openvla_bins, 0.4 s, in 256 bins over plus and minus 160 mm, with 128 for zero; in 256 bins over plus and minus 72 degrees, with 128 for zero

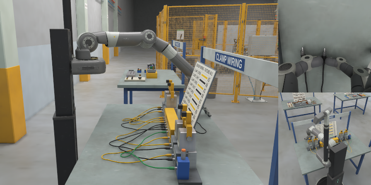R 366 156 1784, -1 97 22, 100 -1 8, 4, tips 0 -16 159, 30 117 163, 0 11 161, -30 116 164. Base. Camera 1409, 0 -97 -22

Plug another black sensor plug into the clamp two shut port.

128 125 130 128 128 128 0 128 128 128 128 122 133 128 128 128 128 121 133 128 128 128
